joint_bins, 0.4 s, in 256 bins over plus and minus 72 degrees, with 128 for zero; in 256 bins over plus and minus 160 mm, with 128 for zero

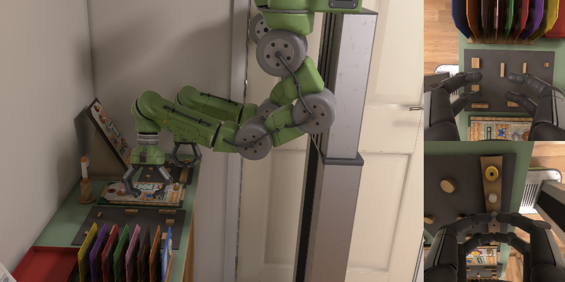R joints 16 -38 52 85 62 -130 -145, 353 -208 18, 1 26 -97, -100 1 0, 5, tips 19 -11 131, 18 10 131, -18 6 129, -18 -6 129. L joints -14 -33 78 61 107 141 -46, 425 185 104, 0 31 -95, 100 0 0, 37, tips 18 27 130, 18 -26 131, -18 -26 131, -18 26 131. Torso joints 729. Base. Camera 214 1317 727, 3 -93 -37, -100 -4 2

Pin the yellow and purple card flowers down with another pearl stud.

120 127 133 128 129 127 139 0 128 128 128 128 128 128 128 128 128 128 128 128 128 128 128 128 128 128 128 75 128 128 128 128 128 128 128 128 128 128 128 128 128 128 128 128
